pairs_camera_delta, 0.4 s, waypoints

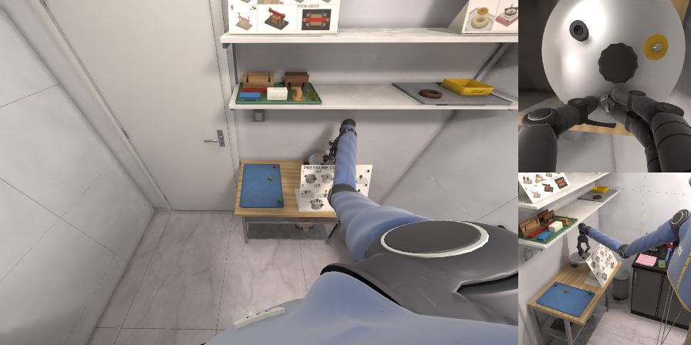R 528 -93 1207, 0 71 71, -5 -71 71, 18, tips 0 -21 176, 15 19 178, -15 20 178. Base. Head -26 44. Camera 950, 0 -71 -70

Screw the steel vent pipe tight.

position x=+2 y=-1 z=+0 rotation rx=+0.0 ry=-17.3 rz=-17.0 grip=-18 thumb thumb_x=+0 thumb_y=+7 thumb_z=-2 index index_x=+0 index_y=-6 index_z=-2 middle middle_x=+0 middle_y=-6 middle_z=-2 | base forward=+0 left=+0 turn_left=+0.0 | head pan=+0.1 tilt=+0.0
